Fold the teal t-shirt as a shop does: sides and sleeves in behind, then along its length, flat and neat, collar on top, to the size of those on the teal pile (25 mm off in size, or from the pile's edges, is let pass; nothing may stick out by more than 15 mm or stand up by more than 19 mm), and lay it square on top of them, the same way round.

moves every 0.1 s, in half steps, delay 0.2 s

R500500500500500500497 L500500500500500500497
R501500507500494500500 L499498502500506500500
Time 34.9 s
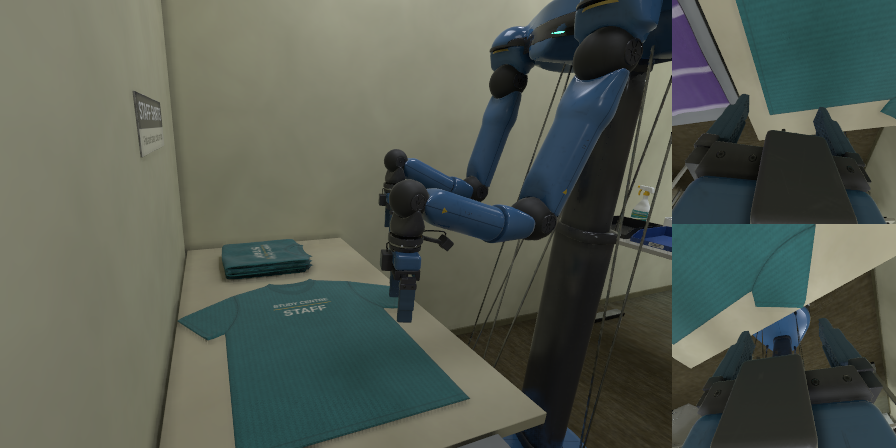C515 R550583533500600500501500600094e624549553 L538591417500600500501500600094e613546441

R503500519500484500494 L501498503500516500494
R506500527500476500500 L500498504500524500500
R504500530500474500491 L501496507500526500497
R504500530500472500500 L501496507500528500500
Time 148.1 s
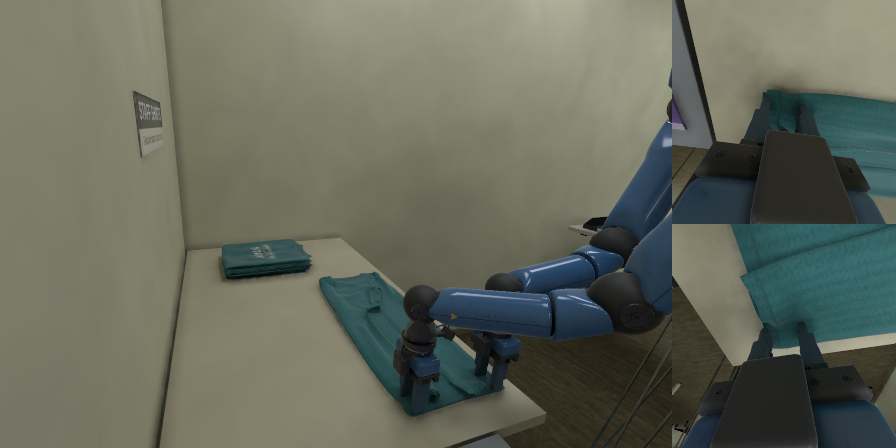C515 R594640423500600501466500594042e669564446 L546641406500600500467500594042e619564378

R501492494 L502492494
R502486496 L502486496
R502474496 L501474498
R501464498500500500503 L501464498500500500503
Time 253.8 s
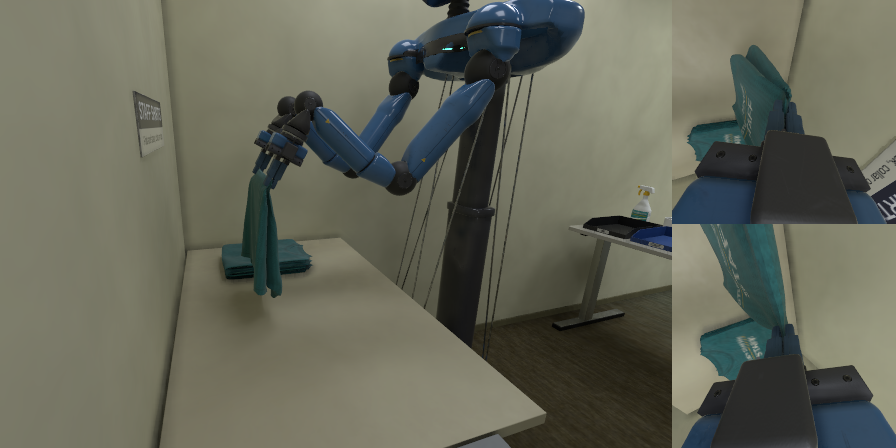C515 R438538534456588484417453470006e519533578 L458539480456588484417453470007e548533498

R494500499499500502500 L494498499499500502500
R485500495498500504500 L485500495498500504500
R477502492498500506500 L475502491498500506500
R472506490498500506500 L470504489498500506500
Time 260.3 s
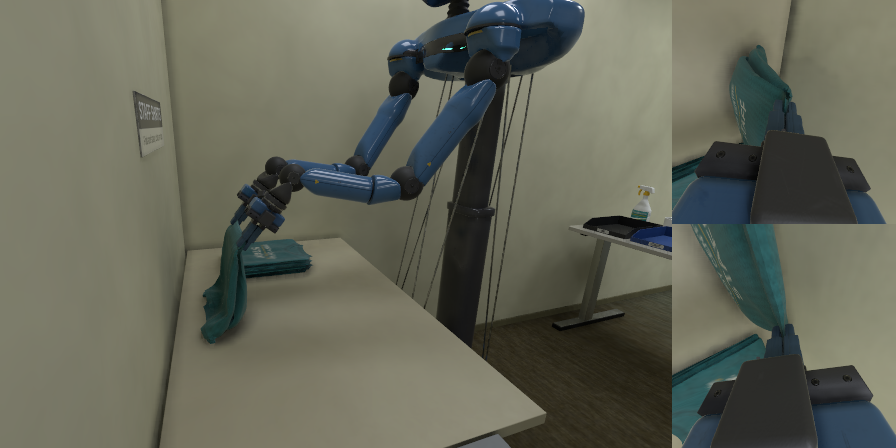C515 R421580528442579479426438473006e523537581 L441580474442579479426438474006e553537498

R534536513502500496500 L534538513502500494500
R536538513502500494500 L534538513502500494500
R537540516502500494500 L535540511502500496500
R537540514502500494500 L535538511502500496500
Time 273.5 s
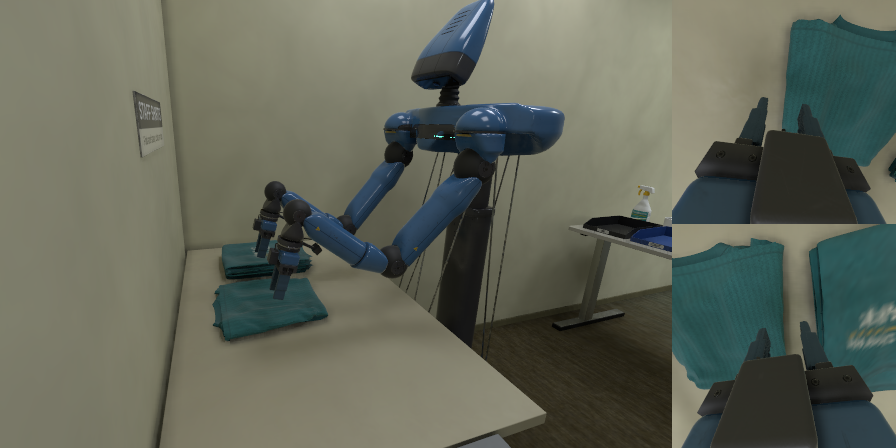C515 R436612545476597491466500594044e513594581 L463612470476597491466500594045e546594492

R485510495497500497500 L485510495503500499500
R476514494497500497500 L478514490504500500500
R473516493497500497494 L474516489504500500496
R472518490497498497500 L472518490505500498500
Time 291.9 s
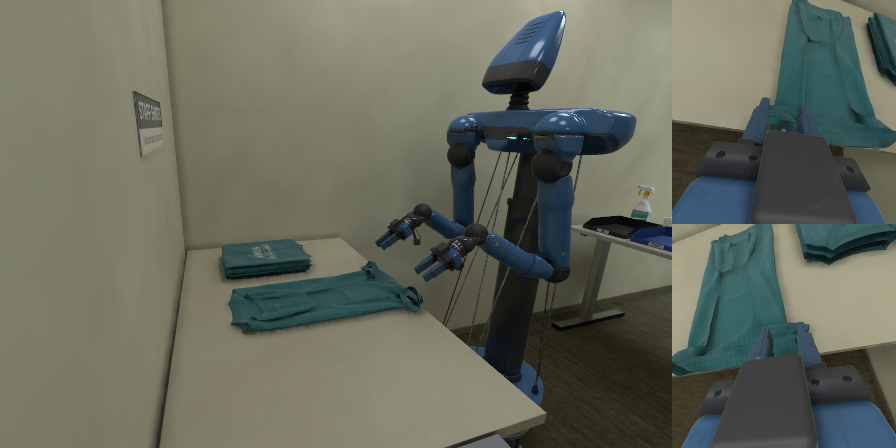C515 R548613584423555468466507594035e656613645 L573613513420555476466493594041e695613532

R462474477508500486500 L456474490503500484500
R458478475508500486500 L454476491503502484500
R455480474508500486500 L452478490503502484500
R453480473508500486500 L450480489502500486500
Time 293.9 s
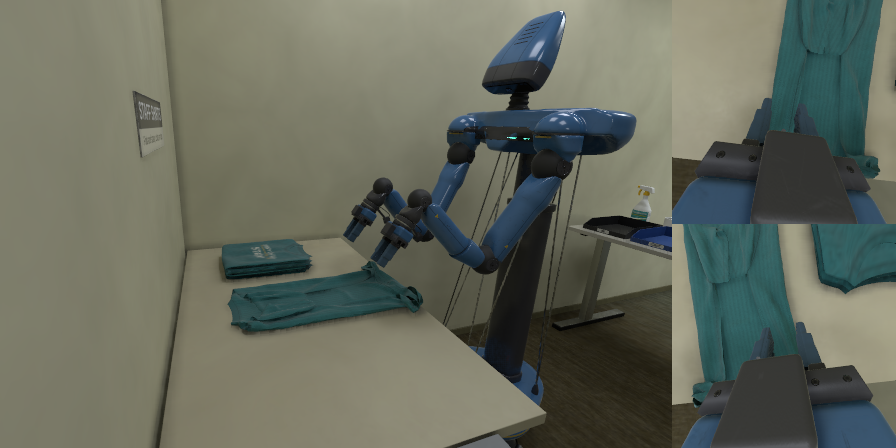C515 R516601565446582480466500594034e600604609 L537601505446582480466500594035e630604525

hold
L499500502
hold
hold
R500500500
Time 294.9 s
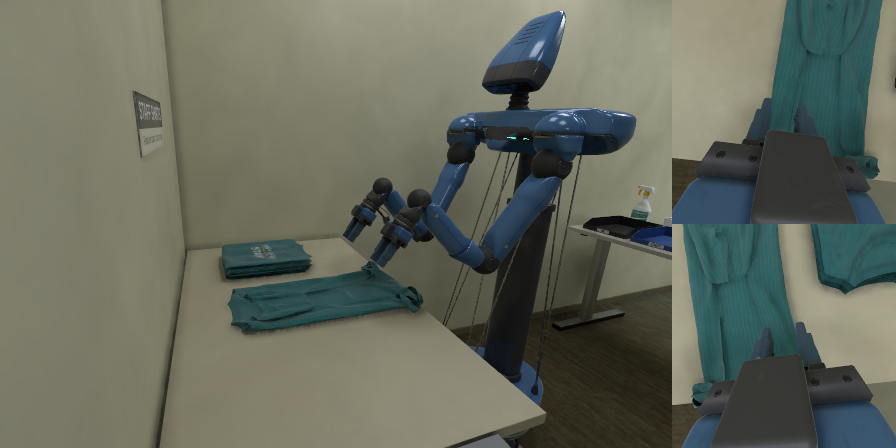C515 R515601565446582480466500594034e599604609 L536601505446582480466500594035e629604525

B525500500
B528500500
B530500500
B532500500
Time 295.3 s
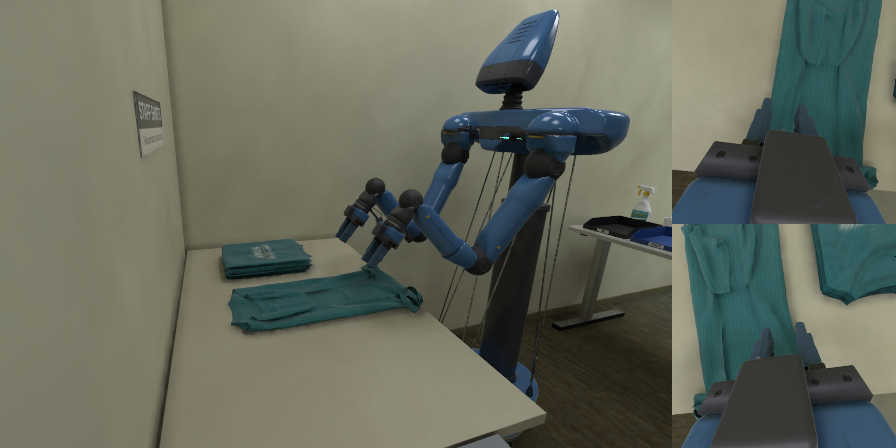C515 R507601562446582480466500594034e591604606 L528601502446582480466500594035e621604522

B534500500
B534500500
B532500500
B531500500
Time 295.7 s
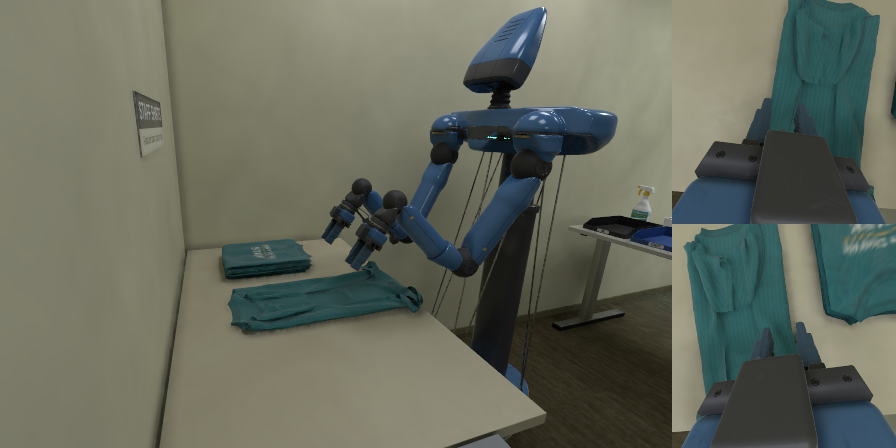C515 R494601557446582480466500594034e578604601 L514601498446582480466500594035e607604517

B529500500
B525500500
B520500500
B516500500
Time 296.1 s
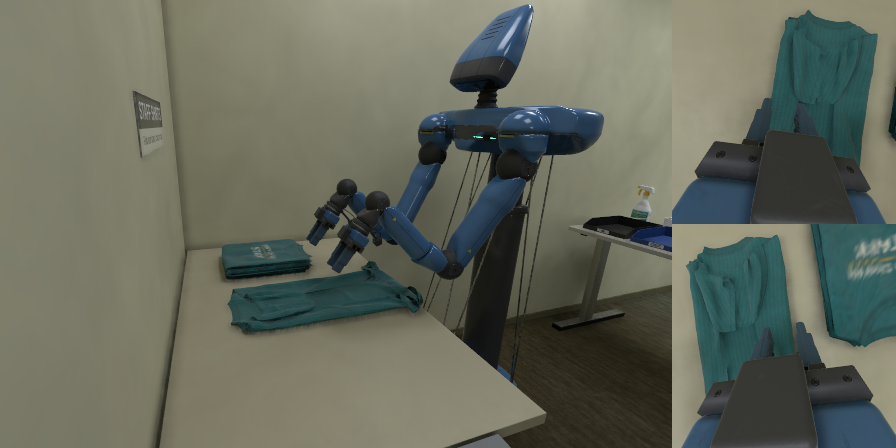C515 R480601552446582480466500594034e564604596 L501601493446582481466500594035e594603512

B512500500
B507500500
hold
hold
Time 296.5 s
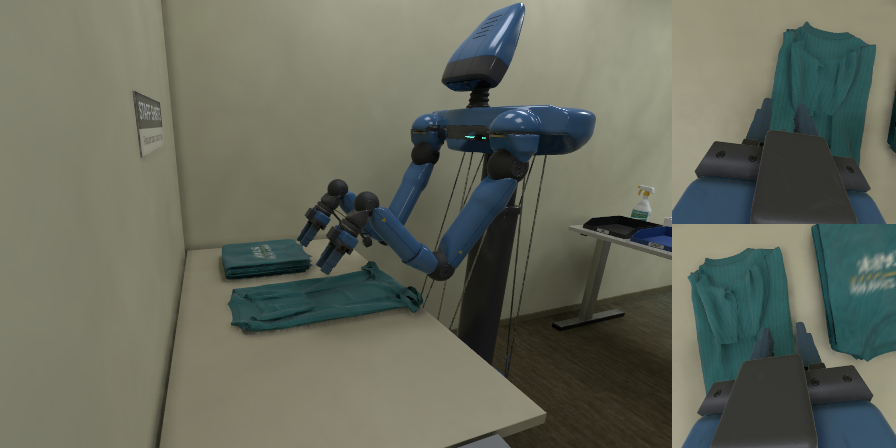C515 R473601549446582480466500594034e557604594 L494601490446582481466500594035e587603510

hold
hold
hold
hold
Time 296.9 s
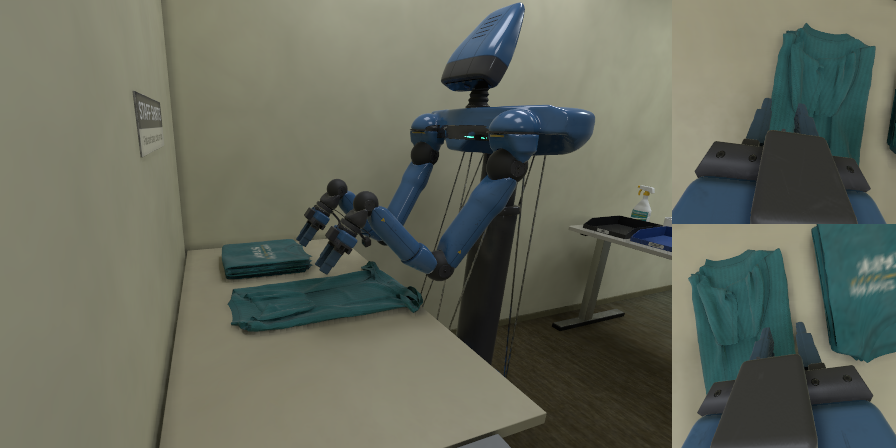C515 R473601549446582480466500594034e557604593 L493601490446582480466500594035e587603510

R500496500 L500496500
R502486501e500488500 L502486501e500488500
R502472501e502472501 L502472501e502472501
R500460500e500460500 L500460500e500460500
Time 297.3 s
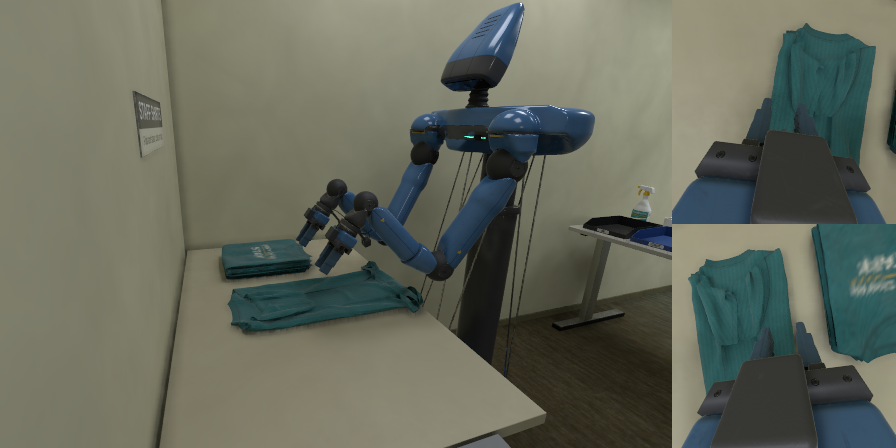C515 R473601549446582480466500594034e557604593 L493601490446582481466500594035e586603510

R500450500e496456498 L500450500e496456500
R500448500e494456498 L500448500e494456499
R500454500e498458499 L500454500e498458499
R500460500e502460501 L500460500e502460501
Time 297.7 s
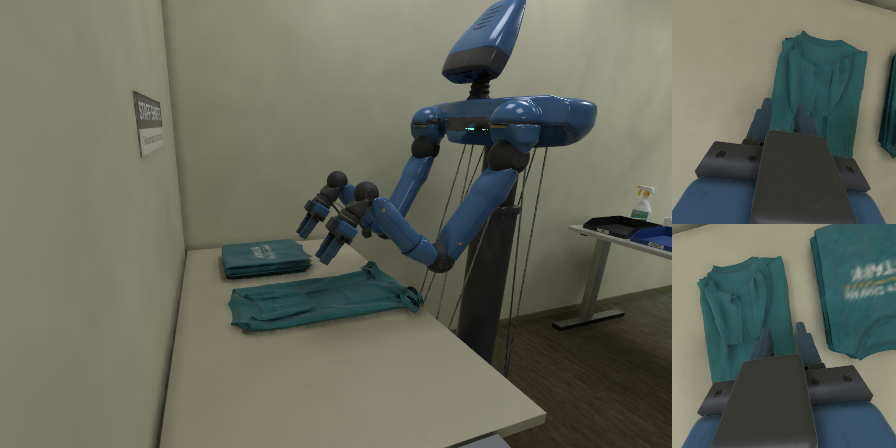C515 R473592549446582480466500594034e556596593 L493592490446582480466500594035e586595509

R500460500e502460501 L502460501e502460501
R502458501e500460500 L502458501e500460500
R502460501e500460500 L500460500e500460500
R500462500e500460500 L500462500e500460500
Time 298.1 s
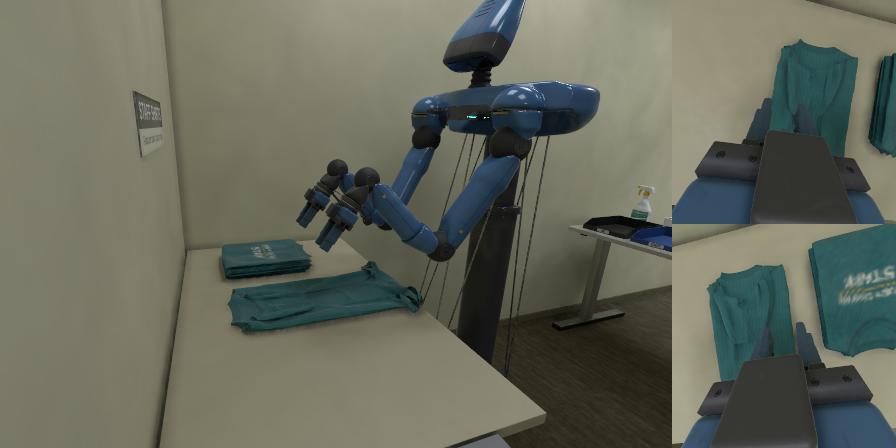C515 R473583549446582480466500594034e556586593 L493583490446582480466500594035e586586509

R500462500e502460501 L500462500e502462501
R500468500e506462502 L500468500e506462501
R500482500e506474502 L500482500e506476501
hold
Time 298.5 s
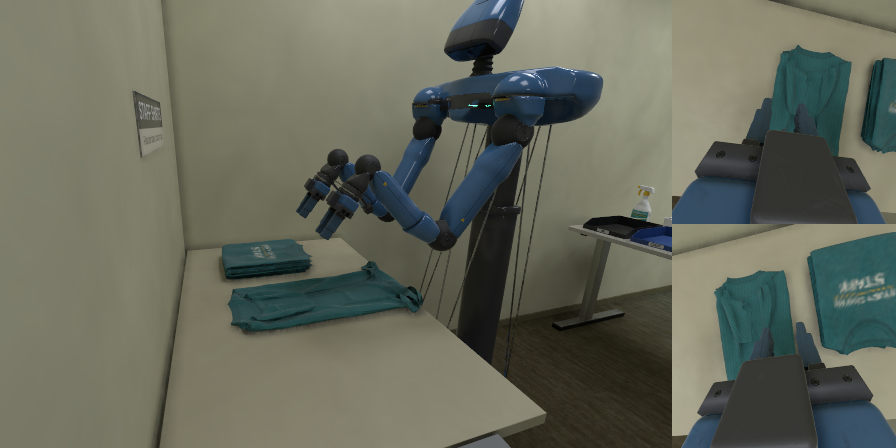C515 R473574549446582480466500594034e556577593 L493574490446582480466500594035e586577509

hold
hold
L500498500
hold
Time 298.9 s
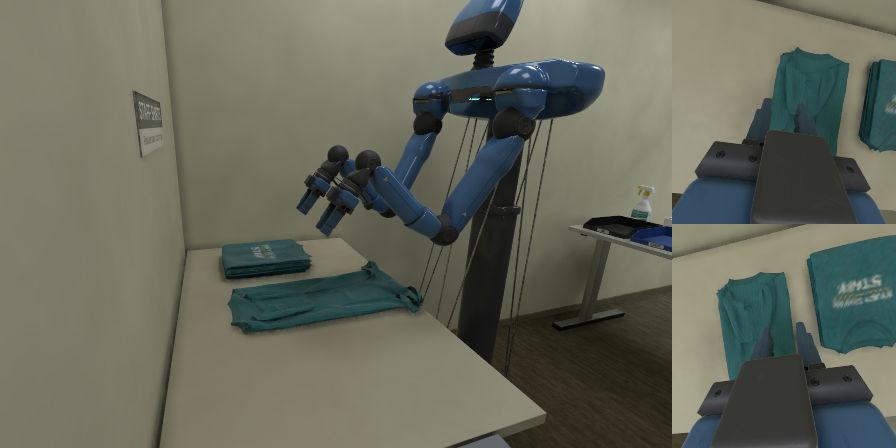C515 R473572549446582480466500594034e557574593 L493572490446582480466500594035e587574510

R502502501503496499500 L502502501499504497500
R503508499505490498500 L504510502496510494500
R503514499509484495500 L504516502495516491503
R504520502511482496500 L504520502496518489500
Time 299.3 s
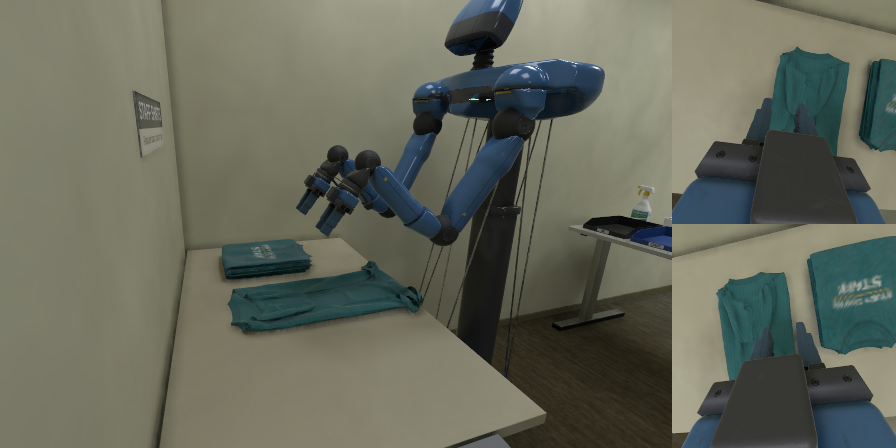C515 R473572549447582480465500594034e557574593 L493572490446582481467501595035e587574509

R504522502512480497500 L504522502494520489500
R504524500513478495500 L506522502494522489500
R504524500514476493500 L506524502495524487496
R504526500514476493500 L506526502493524486500
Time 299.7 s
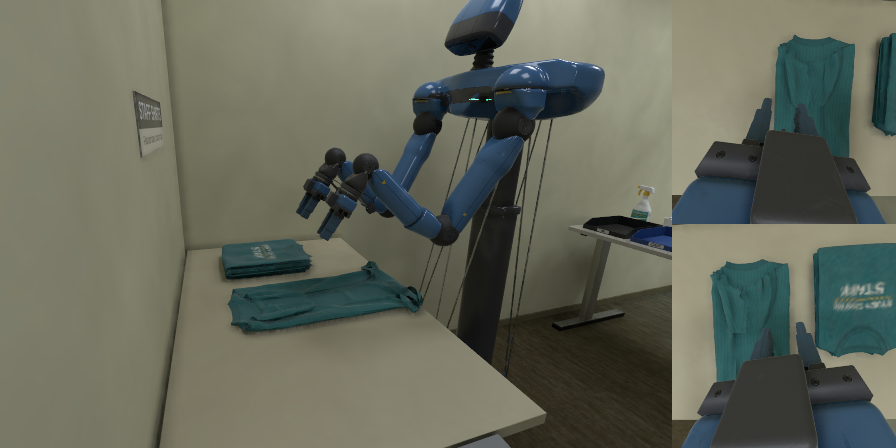C515 R473576549452585480453494588034e557574594 L494576490450585485481507598038e587574509

R505528498514476493500 L505528504493524486500
R504532495516474494500 L505530504493526486506
R504532495516472494503 L504532502491528485500
R508532497516472494500 L504532502492528483500
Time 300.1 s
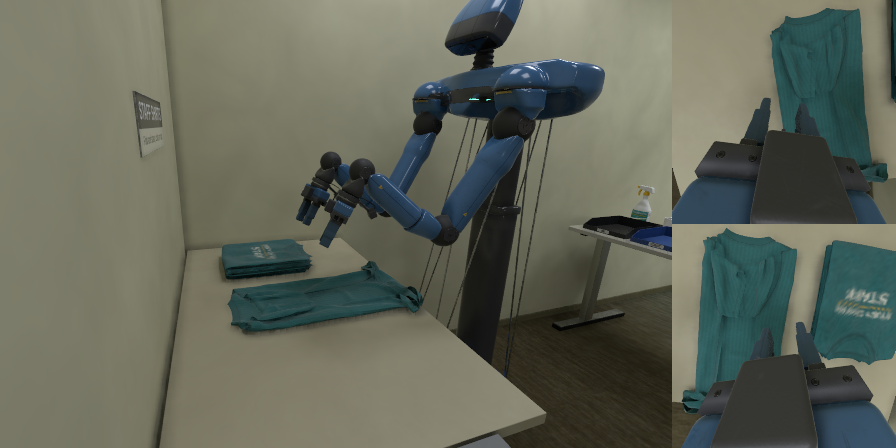C515 R474583549460590481437488576034e555574594 L495582491457590489500512599037e586574508

R508534497516472494500 L505534504492528483500
R507536494516472494500 L506534507492528483500
R507536494517472492496 L506536507492528483500
R507538494517472492500 L507540505492528483500
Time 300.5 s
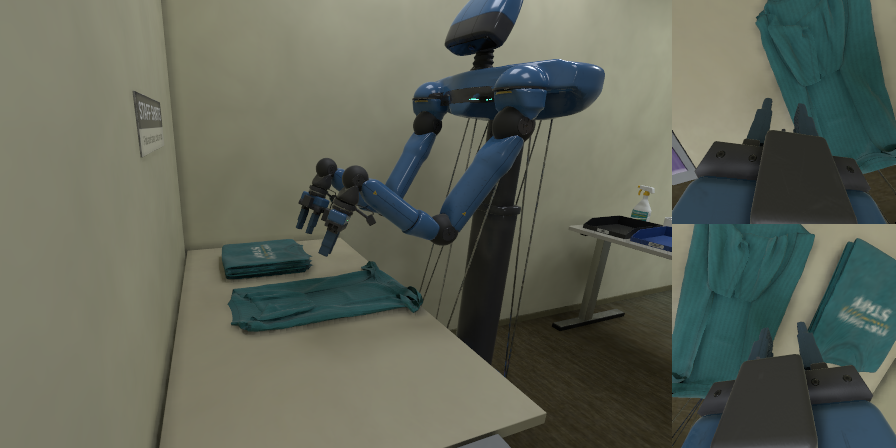C515 R476590548468594485421483559037e555573593 L496590492466594492524517596034e585573508

R507540494514472493500 L507542503493530486500
R509540493512470492506 L505540504495530487500
R510540491510468491500 L506540507498530488503
R510540491508468492500 L506540507500532489500
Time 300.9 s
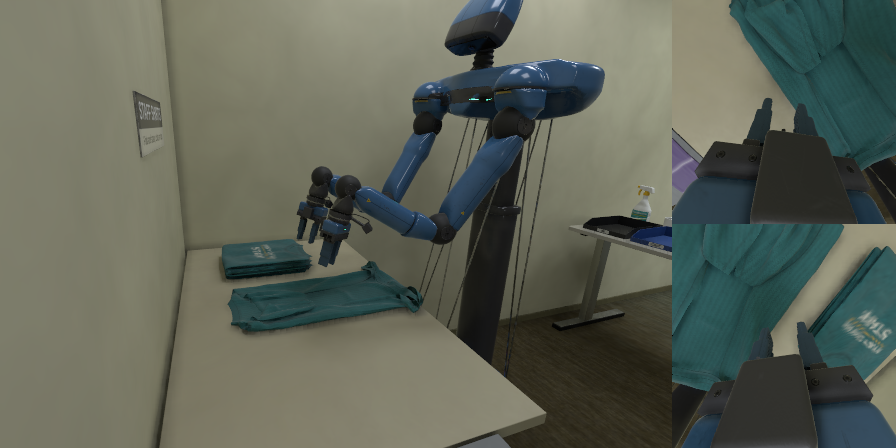C515 R477599547477597491409482538033e554572591 L497599493476597492547518586034e584573508

R511542490506470492500 L506542507500530489500
R511542490506470492500 L506540507500530489500
R511540490508470492500 L506540507500530489496
R512538488508472492500 L503540508500528491500
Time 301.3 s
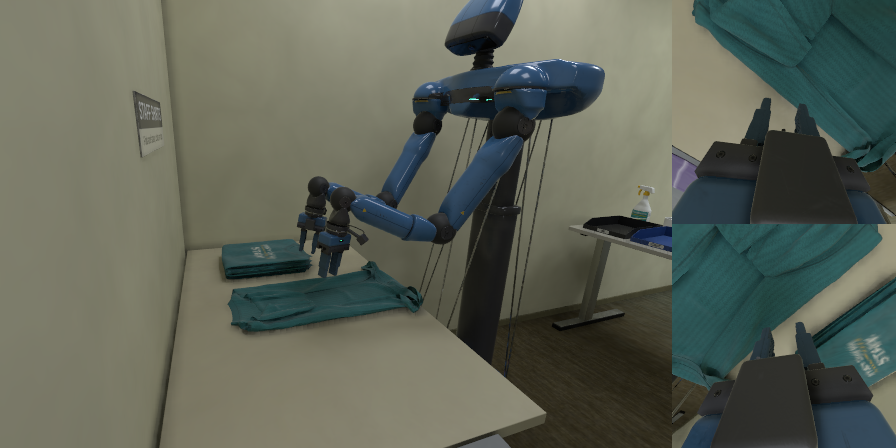C515 R479609545485599493402486513033e553572590 L498609494484599497568514572037e584572508

R511536485505474493500 L502540510500526491500
R511536485505474493500 L503538508500526491500
R513538486505476493503 L503538508500524491500
R511536485505478493500 L503536508500522491500
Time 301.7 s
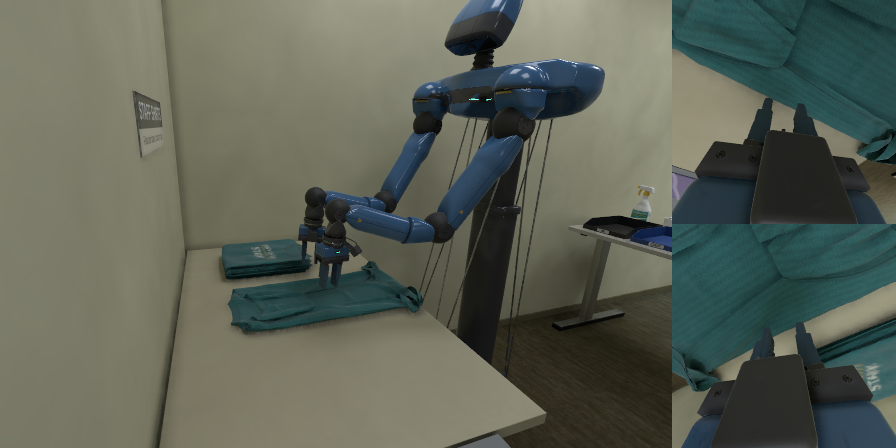C515 R482618542493600495401492490033e552570588 L499618496491600499583508556033e583571508

R509532484504478495500 L501532507501522494500
R507530488504480495496 L501528507501520494500
R508524492503486497500 L502520505500514496500
R504508495501494498500 L501508503
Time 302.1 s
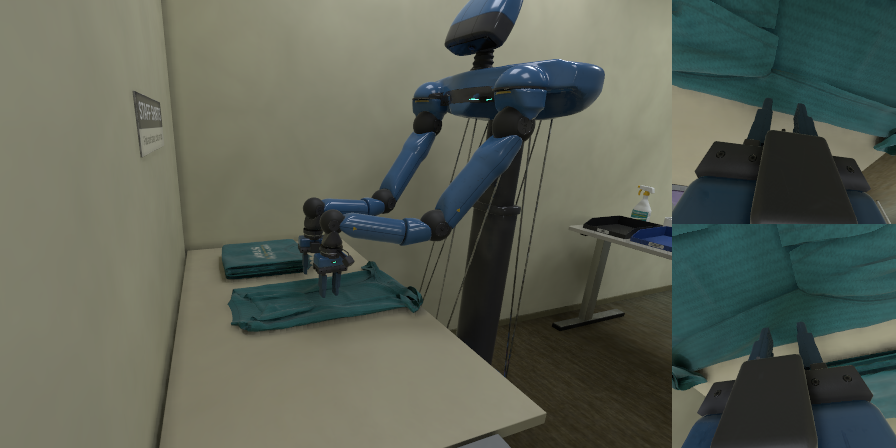C515 R484626538498600499404498472036e550568585 L500626498498600500592502540033e580570508

R501500498
hold
hold
hold
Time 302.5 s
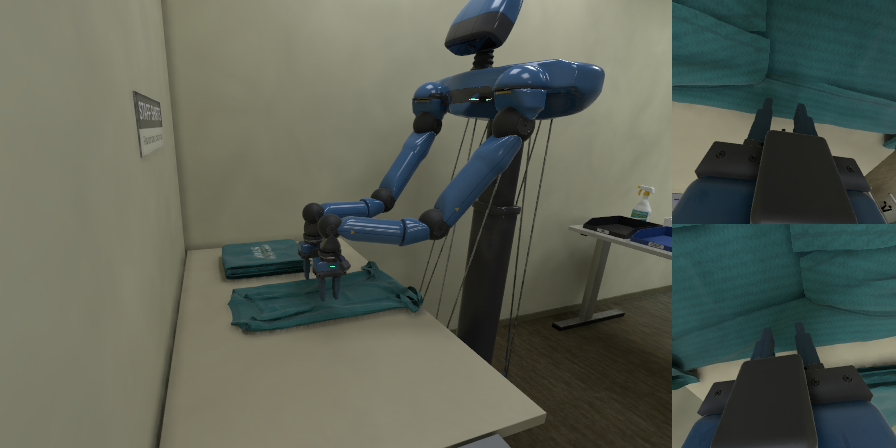C515 R485629537500600500406500466032e549567584 L500629498500600500594500534033e579569509

hold
R501512503 L503512499
R500524504 L505526498
R501528503 L503530499
R502528501 L500530500
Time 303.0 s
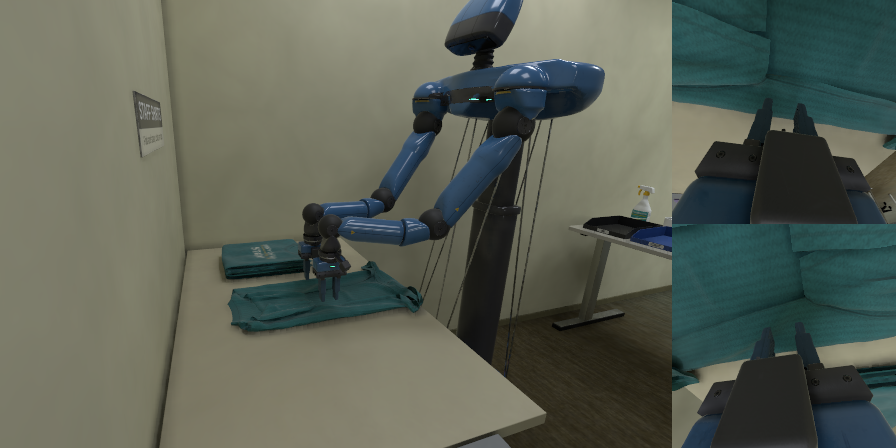C515 R485630537500600500406500466032e549567584 L500630498500600500594500534033e579569509

R502528501 L499528502
R500526500 L501524503
R500520500 L502520501
R500514500 L500516500500500500497
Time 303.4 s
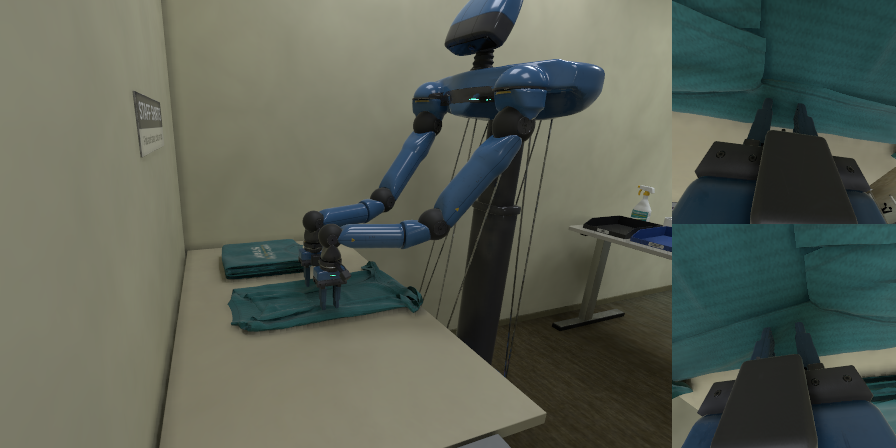C515 R485637538500600500406500466032e549567584 L500637498500600500594500534033e579569509

R500510500 L500510500
R500508500 L500506500
R498506499 L502506501500500500509
L500506500
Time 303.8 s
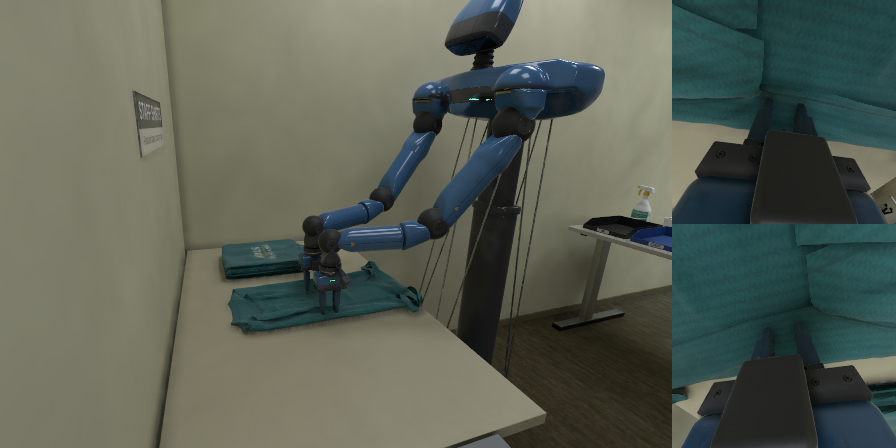C515 R485641538500600500406500466032e548566584 L500641498500600500594500534033e578569509

hold
hold
R500504500500500500496 L500506500500500500496
hold
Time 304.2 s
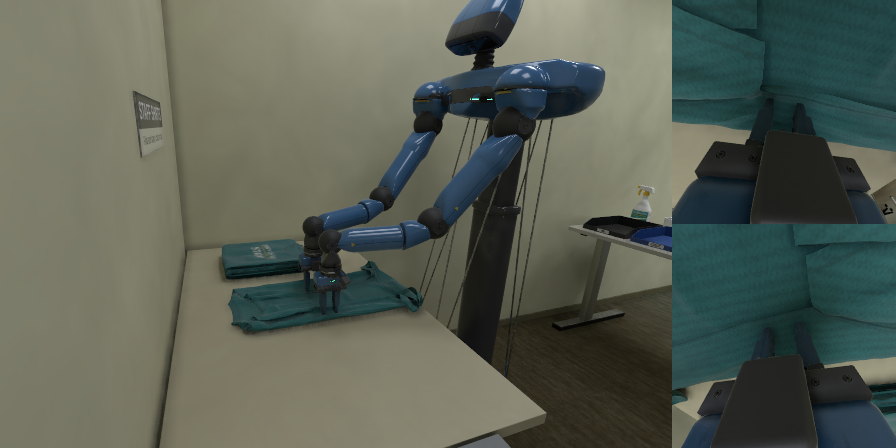C515 R485641538500600500406500466032e548566583 L500641498500600500594500534032e578568508

R500504500500500500496
hold
hold
hold
